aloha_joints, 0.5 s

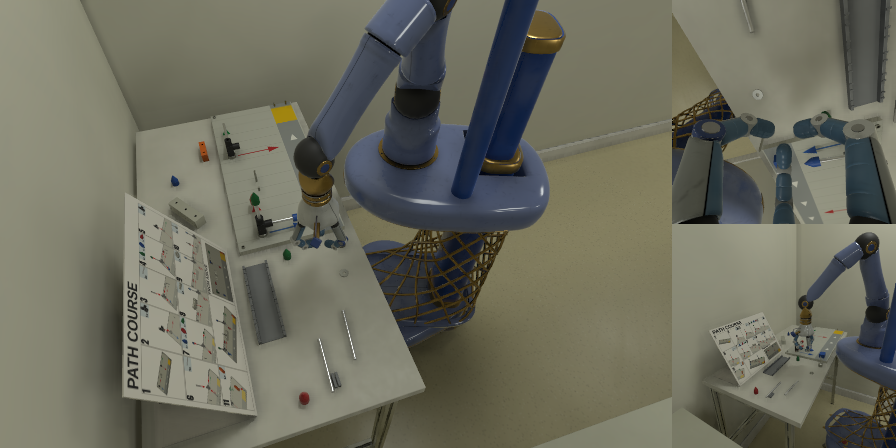R joints -85 24 -35 122 21 40 64, 275 309 119, -1 -1 -100, 88 -47 0, 24, tips 0 -20 133, 17 10 133, -17 10 133. Torso joints 562. Base. Camera 207 883 868, 4 -64 -77, -100 -4 -1
[-1.483, 0.424, -0.606, 2.126, 0.369, 0.705, 1.123, 0.17, 0.000, -0.020, 0.133, 0.017, 0.010, 0.133, -0.017, 0.010, 0.133, 0.562, 0.000, 0.000, 0.000]

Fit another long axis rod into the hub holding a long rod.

[-1.476, 0.698, -0.359, 1.775, 0.337, 0.734, 0.868, 0.17, 0.000, -0.020, 0.133, 0.017, 0.010, 0.133, -0.017, 0.010, 0.133, 0.562, 0.000, 0.000, 0.000]
